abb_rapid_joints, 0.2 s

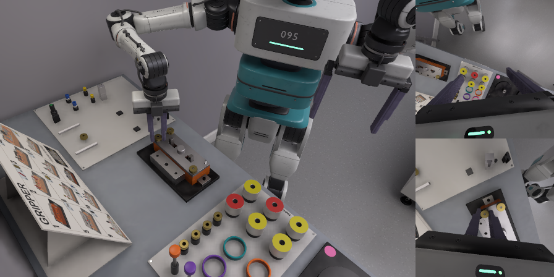R joints 63 67 -63 118 82 -97 20, 389 -313 928, -1 0 -100, -47 88 0, 23. L joints 135 37 -107 99 -54 96 -121, 407 167 1174, 0 0 -100, 0 100 0, 128. Torso joints 386. Base. Camera 1012 -13 1613, -69 -15 -71, -29 95 8
T_ROB_R: MoveAbsJ [62.6,67.0,-62.5,117.7,82.0,-97.1,19.6], vmax, fine, tool0;
T_ROB_R: g_MoveTo 23.4;
T_ROB_L: MoveAbsJ [134.5,37.0,-106.7,98.8,-54.0,96.4,-121.4], vmax, fine, tool0;
T_ROB_L: g_MoveTo 128.0;
Set_torso [385.5];
Set_base [0.0,0.0,0.0];

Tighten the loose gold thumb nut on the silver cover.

T_ROB_R: MoveAbsJ [61.3,67.0,-61.0,117.9,81.5,-97.1,46.0], vmax, fine, tool0;
T_ROB_R: g_MoveTo 0.0;
T_ROB_L: MoveAbsJ [134.5,37.0,-106.7,98.7,-54.0,96.4,-121.4], vmax, fine, tool0;
Set_base [-0.2,0.0,0.0];
